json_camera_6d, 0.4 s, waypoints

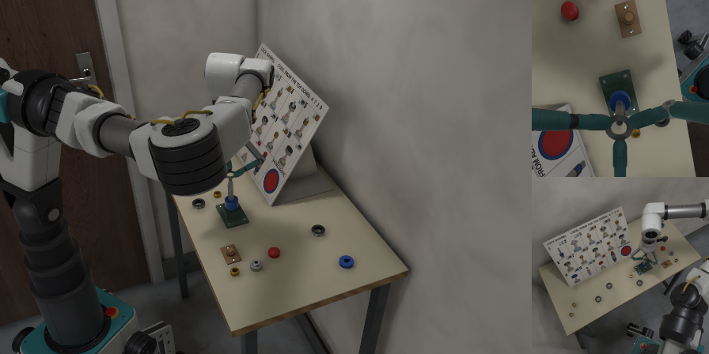R -87 11 1237, 0 79 61, -93 -23 30, 22, tips 0 -17 167, 15 8 168, -16 9 168. Base. Camera 875, 0 -79 -61
{"arm": {"position": [-0.087, 0.011, 1.237], "rotation": [-0.376, 0.566, -0.733, -0.926, -0.233, 0.295], "gripper": 0.022, "thumb": [0.000, -0.017, 0.167], "index": [0.015, 0.008, 0.168], "middle": [-0.016, 0.009, 0.168]}, "base": [0.000, 0.000, 0.000]}

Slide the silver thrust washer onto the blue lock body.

{"arm": {"position": [-0.089, 0.020, 1.242], "rotation": [-0.376, 0.567, -0.733, -0.926, -0.233, 0.296], "gripper": 0.007, "thumb": [0.000, -0.012, 0.164], "index": [0.011, 0.005, 0.165], "middle": [-0.011, 0.006, 0.165]}, "base": [0.000, 0.000, 0.000]}
